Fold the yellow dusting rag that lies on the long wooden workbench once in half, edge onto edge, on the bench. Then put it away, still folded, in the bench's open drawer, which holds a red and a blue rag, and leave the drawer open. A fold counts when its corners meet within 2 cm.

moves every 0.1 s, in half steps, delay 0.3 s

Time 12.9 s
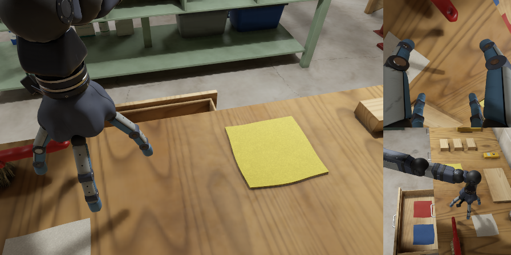C545 R458593323500600500597500522150t500414647i586500647m500586647r414500647e470536389

hold
R500494500
R500480500e500480500
R500464500e500464500
R500454498e500454502
R500456500e500454500
R500458500e500460500
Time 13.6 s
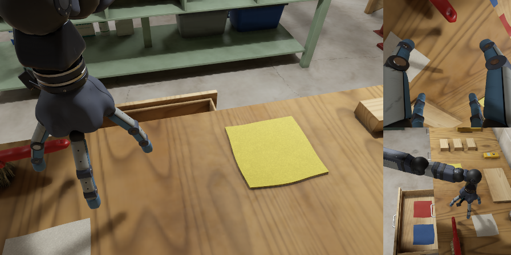C545 R458588323500600500597500522150t500414647i586500647m500586647r414500647e470532389

R500472502e500472500
R500488500e500488502
hold
hold
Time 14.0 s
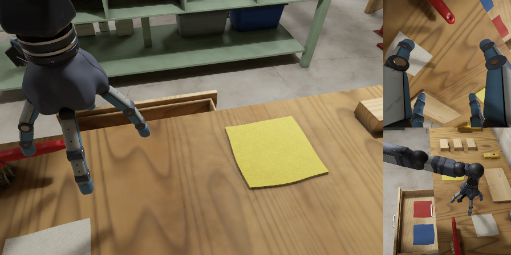C545 R459580323500600500597500522150t500414647i586500647m500586647r414500647e470523389

hold
hold
B500501501
B499505510
B497513525
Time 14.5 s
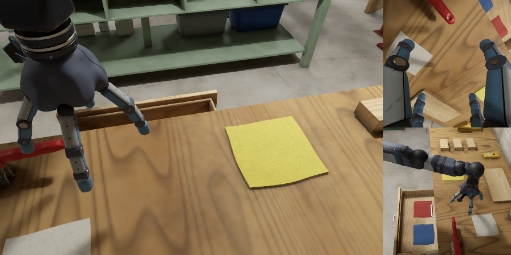C545 R459580323500600500597500522150t500414647i586500647m500586647r414500647e470523389

B496523541
B494530554
B493534563
B492536567
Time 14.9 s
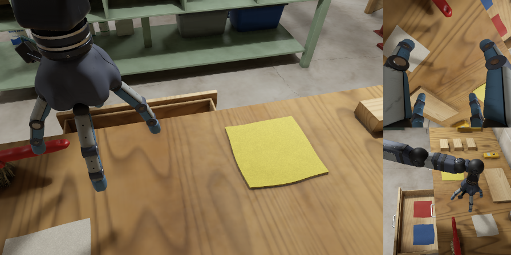C545 R470579323500600500596500527150t500414647i586500647m500586647r414500647e481523390

B492535566
B492532560
B494527550
B496520537
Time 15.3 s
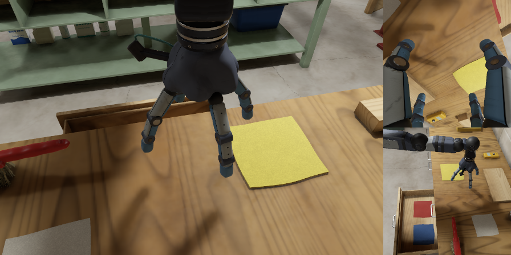C545 R508579329500600500590500543150t500414647i586500647m500586647r414500647e505523396

B498511522
hold
hold
hold
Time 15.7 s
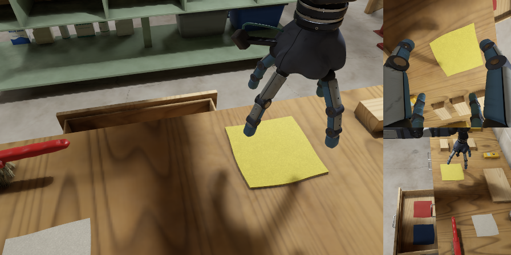C545 R541579340500600500582500557150t500414647i586500647m500586647r414500647e528523405

hold
hold
Ri501500499r499500500
Ri508500497r492500497
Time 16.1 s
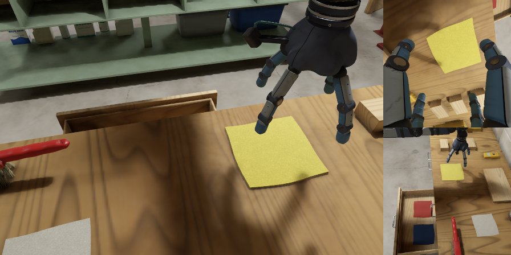C545 R543579341500600500581500558150t500414647i586500647m500586647r414500647e529523406

Ri517500492r486500493
Ri524500486r476500485
Ri519500487r480500487
Ri515500489r485500489
Rr492500494
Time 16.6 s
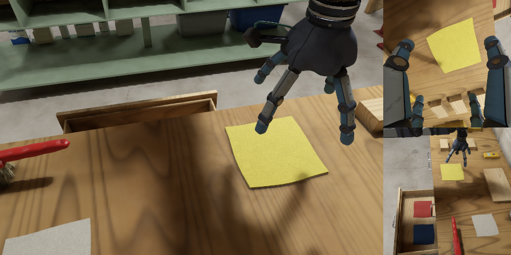C545 R544579341500600500581500558150t500414647i596500642m500586647r405500643e529523406

hold
hold
hold
R500502500500504500500
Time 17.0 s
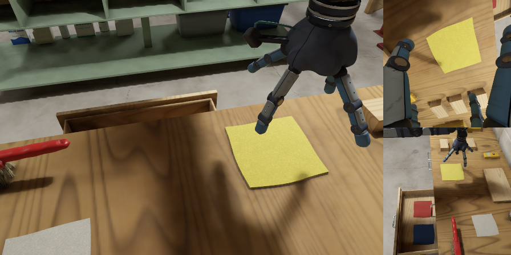C545 R544579341500600500581500558150t500414647i615500629m500586647r386500630e529523406

R500504500500512500500
R500508500500522500500
R498512502500532500500
R498516502500542500500
R498520502500550500500
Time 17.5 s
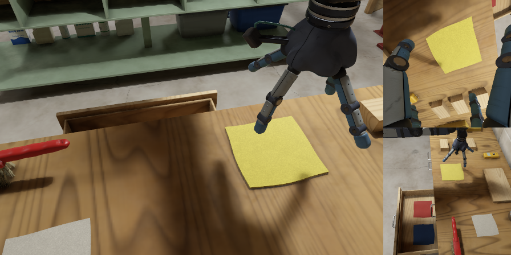C545 R544580341500600500585500553150t500414647i615500629m500586647r386500629e529523406

R498520504500558500500
R499524506500564500500
R499524506500568500500
R499526506500570500500
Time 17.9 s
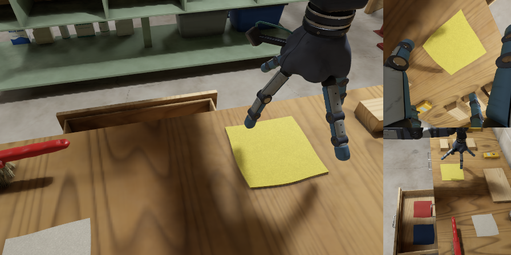C545 R543584341500600500598500520150t500414647i615500629m500586647r386500629e529530407

R497526508500572500500
R497526510500574500500
R497526510500572500500
R497524510500568500500
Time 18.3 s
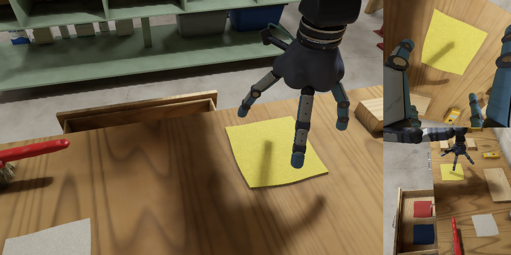C545 R543589343500600500597500474150t500414647i615500629m500586647r386500629e529535408

R497522510500566500500
R497522510500560498500
R499518508500552498500
R499516508500544500500
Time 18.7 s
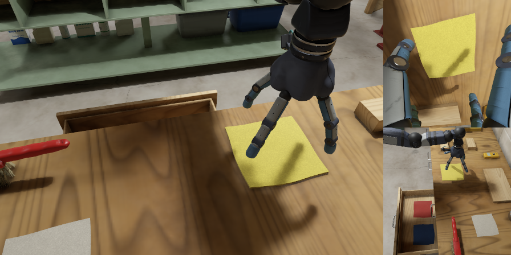C545 R542594345500600500569500427150t500414647i615500629m500586647r386500629e528543409

R499512508500536500500
R499508506500526500500
R498506502500516500500
hold
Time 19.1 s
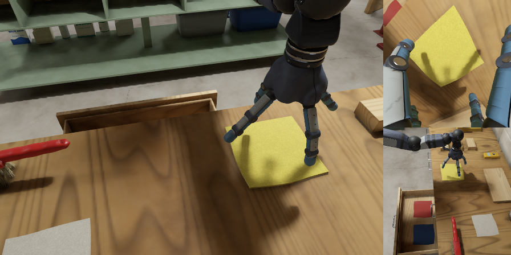C545 R542598347500600500533500406150t500414647i615500629m500586647r386500629e528549411

R500500500
hold
hold
R500510502t500501500
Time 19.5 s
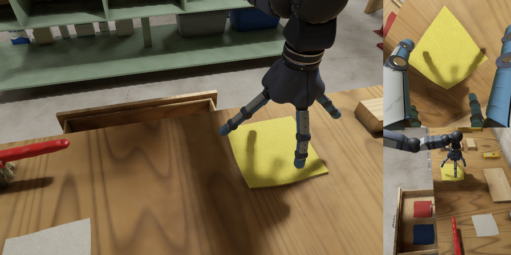C545 R541600348500600500520500402150t500414647i615500629m500586647r386500629e528551412

R500520504t500504500m500496500
R500524504t500508500m500493500
R500522504502498500500t500510500m500490500
R500522504t500511500m500489500
R500522502t500508500m500489500
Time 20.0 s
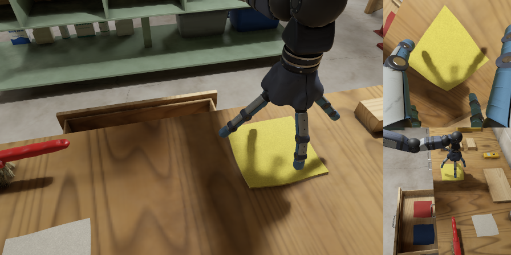C545 R542602348500600500520500402150t500417647i615500629m500584647r386500629e528553413

R500522502t500507500m500496500
R500520502m500496500
R500518502t500498501i499500501m500495501
R500518502t500508501i496500503m500478500r502500502
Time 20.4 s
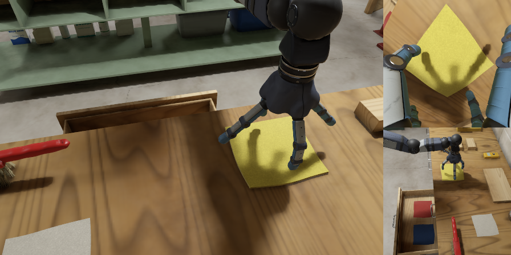C545 R542608349500600501521501402126t500429647i615500629m500571647r386500629e528555413

R500516500t500498499i499500500m500499499r500500499
R500514500t500501499i501500499m500502499
R500512500m500511499
R500512500r496500496
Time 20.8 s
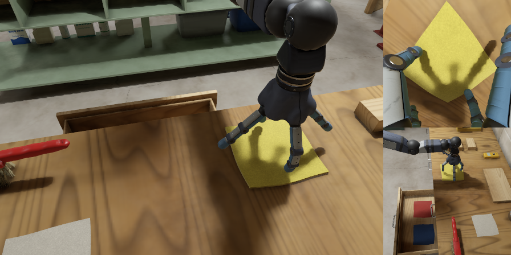C545 R542611349500600501521501402118t500431648i614500630m500564648r386500630e527556414

Rr496500496
Rr496500496
hold
Rm500502500
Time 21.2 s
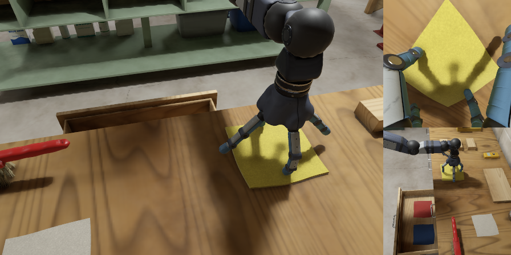C545 R542614349500600501521501402119t500432647i615500629m500566647r389500633e527556414

hold
R500502500r496500496
Rm500502500
R500502500m500503500
hold
Rr496500496
Rt500501500
Rt500502500m500499500
Rt500505500m500496500
hold
Rt500504500m500495500
Rt500503500m500495500
Rm500495500
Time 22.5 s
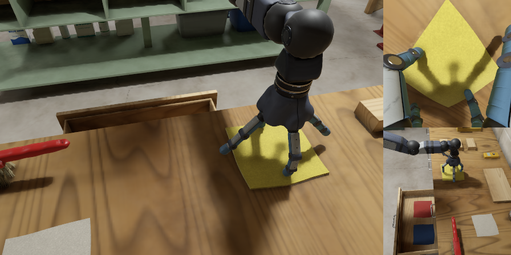C545 R542614349500600500521500402118t500433647i615500629m500567647r390500633e527557414

Rt500503500m500494500
Rm500494500
Rt500503500m500494500
Rt500503500m500494500
Rt500503500m500494501
Rt500503500m500494501
Rt500503500m500494500
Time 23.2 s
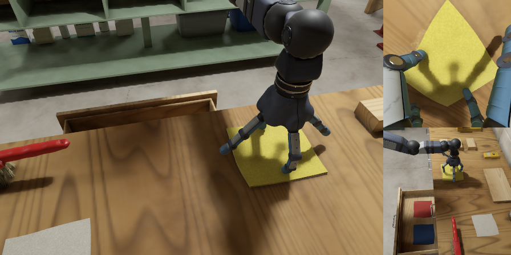C545 R542614349500600500521500402104t500440646i615500629m500559646r390500633e527556414

Rt500503500m500495500
Rt500503500m500495500
Rt500503500m500495500
Rt500504500m500495500
Rt500505500m500495500
Rt500505500m500495500
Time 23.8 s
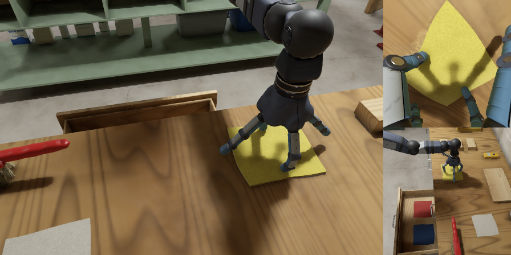C545 R542614349500600500521500402097t500443646i615500629m500556646r390500633e527556414

Rt500505500
Rt500505500m500495500
Rt500505500
Rt500505500m500495500
Rt500505500
Rt500505500
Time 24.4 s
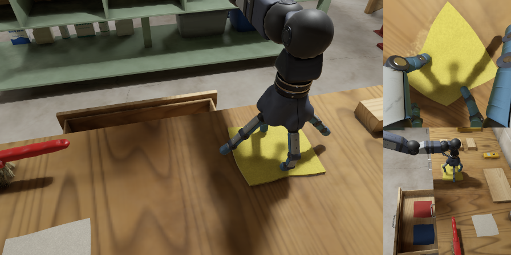C545 R542614349500600500521500402089t500449647i615500629m500553646r390500633e527556414

Rt500505500m500495500
Rt500505500m500495500
Rt500505500
Rt500505500m500495500
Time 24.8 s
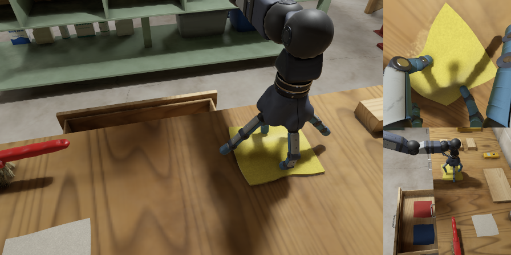C545 R542614349500600500521500402082t500453647i615500629m500551646r390500633e527556414

Rt500505500
Rt500505500m500495501
Rt500505500
Rt500505500m500495500
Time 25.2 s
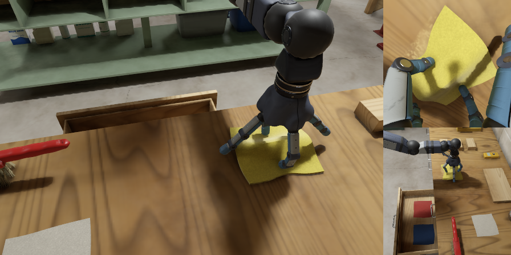C545 R542614349500600500521500402074t500458647i615500629m500547646r390500633e527556414

Rt500505500m500495500
Rt500505500m500494500
Rt500506500
Rt500506500m500495500
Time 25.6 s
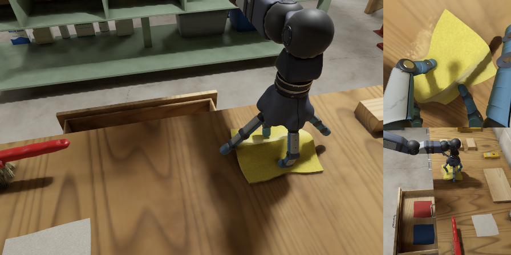C545 R542614349500600500521500402066t500463647i615500629m500545647r390500633e527556414

Rt500506500m500494500
Rt500506500
Rt500506500m500494500
Rt500506500m500494500
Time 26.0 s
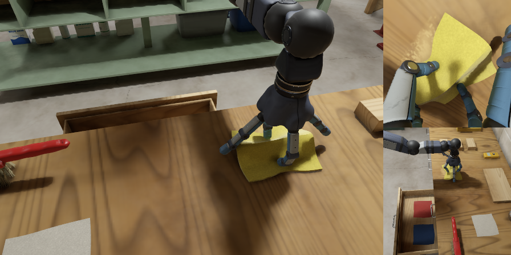C545 R542614349500600500521500402056t500469647i615500629m500541647r390500633e527556414

Rt500506500m500494500
Rt500506500m500494500
Rt500506500m500494500
Rt500506500m500494500
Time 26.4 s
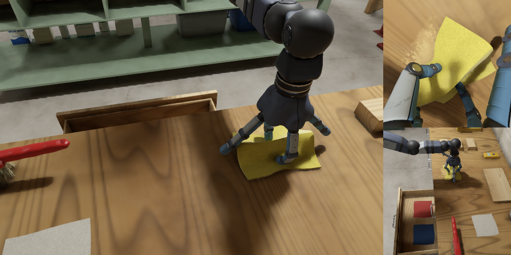C545 R542614349500600500521500402042t500477647i615500629m500535647r390500633e527556414

Rt500506500m500494500
Rt500506500m500494500
Rt500506500m500494500
Rt500506499m500494499
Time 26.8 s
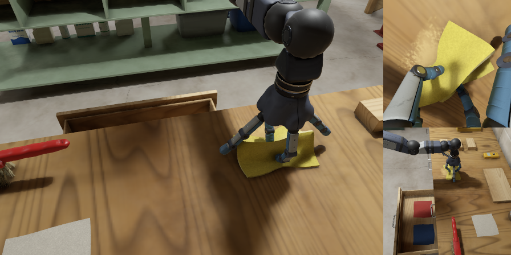C545 R542614349500600500521500402032t500483647i615500629m500530647r390500633e527556414

Rt500507499m500493499
Rt500504498m500496498
Rt500513493i497500503m500481492r497500497
Rt500522485i494500505m500467481r500500499
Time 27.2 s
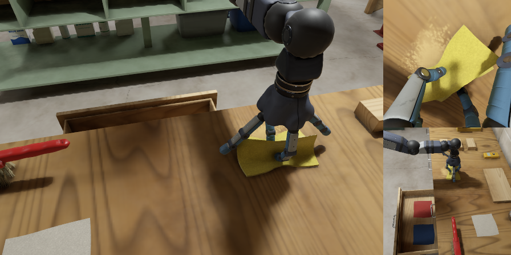C545 R542614349500600500521500402024t500487648i615500629m500527648r390500633e527556414

Rt500527480i494500505m500462474r503500502
Rt500521484i494500505m500469478r504500503
Ri494500505r504500503
Ri494500505m500470479r502500501
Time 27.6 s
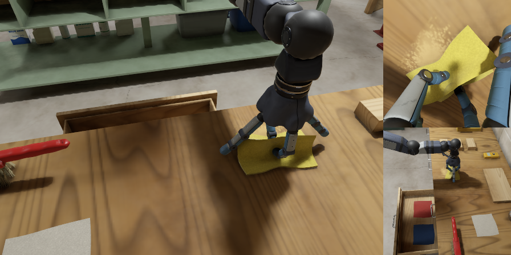C545 R542615349500600501521501402004t500496643i612500632m500516643r392500635e527556414

R500494500i493500505r501500500
R500482500
R500472500498498500500r498500499
R500466498494498499500i497500502
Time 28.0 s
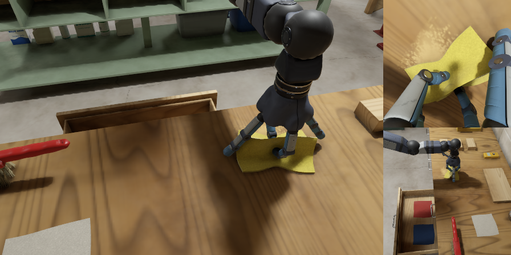C545 R542614349500600501521501402004t500497643i605500637m500516643r400500641e527556414

R500466498492500499500i496500502
R500464500490502499500
R498468504484500497500
R497474512477500494500i497500502
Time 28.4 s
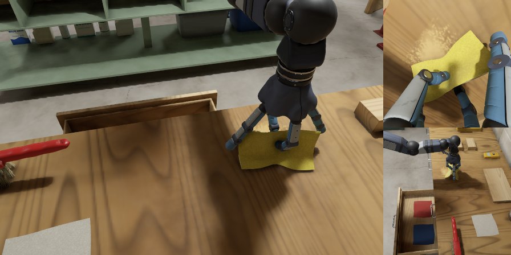C545 R542608349501600497522497402004t500497643i600500640m500516643r401500641e527557415

R494490525473500494500i496500502
R493508533473500494500t500520485m500469479
R491522539477500494500i498500501
R491528537482500496500i498500501
